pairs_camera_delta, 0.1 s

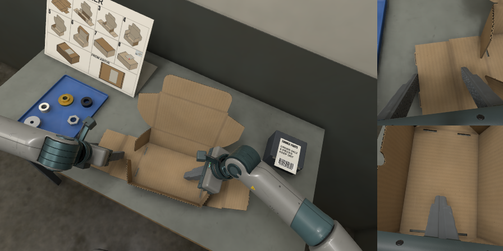R 0 170 818, -52 30 80, 32 -80 51, 0. L -270 85 819, 10 8 99, 95 28 -12, 85. Camera 806, 14 -49 -86

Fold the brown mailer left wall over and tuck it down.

R: position x=-4 y=+6 z=+12 rotation rx=-0.1 ry=+0.0 rz=+0.1 | L: position x=+3 y=+3 z=-1 rotation rx=+2.2 ry=+1.9 rz=-0.7 grip=-1
